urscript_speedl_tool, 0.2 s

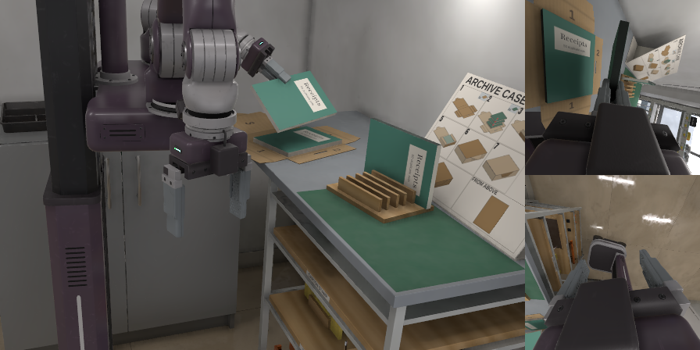R -57 369 744, 0 100 0, -78 0 -63, 94. L 77 372 1606, 77 56 -31, 34 -77 -54, 13. Base. Camera 552, 2 38 93, 100 -5 0

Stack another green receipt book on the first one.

speedl(in_tool([0.000, 0.000, 0.000, 0.00, 0.00, 0.00]), a=5) # right
rq_move(0) # right
speedl(in_tool([0.073, -0.139, -0.011, -0.51, 0.13, -0.49]), a=5) # left
rq_move(255) # left
set_base([0.000, 0.000, 0.00])
